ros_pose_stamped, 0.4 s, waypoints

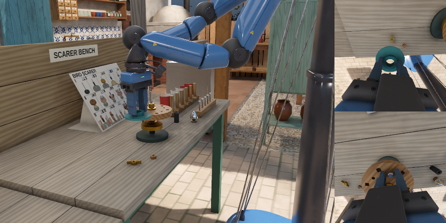R 610 54 142, 0 0 -100, -14 -99 0, 28. L 530 369 205, 0 0 -100, -42 -91 0, 40. Base. Camera 241 1270 464, 20 -94 -27, -98 -20 -2
right_pose: {position: {x: 0.6103, y: 0.0545, z: 0.1421}, orientation: {x: 0.997, y: -0.072, z: 0.001, w: 0.000}}
right_gripper: {position: 0.0285}
left_pose: {position: {x: 0.5299, y: 0.3695, z: 0.2054}, orientation: {x: 0.976, y: -0.218, z: 0.000, w: 0.001}}
left_gripper: {position: 0.0399}
base: {forward: 0.0000, left: 0.0000, turn_left: 0.000}

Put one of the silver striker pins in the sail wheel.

right_pose: {position: {x: 0.6115, y: 0.0542, z: 0.1526}, orientation: {x: 0.997, y: -0.072, z: 0.000, w: 0.000}}
right_gripper: {position: 0.0345}
left_pose: {position: {x: 0.5298, y: 0.3693, z: 0.2057}, orientation: {x: 0.976, y: -0.218, z: 0.000, w: 0.001}}
left_gripper: {position: 0.0294}
base: {forward: -0.0001, left: -0.0001, turn_left: 0.000}
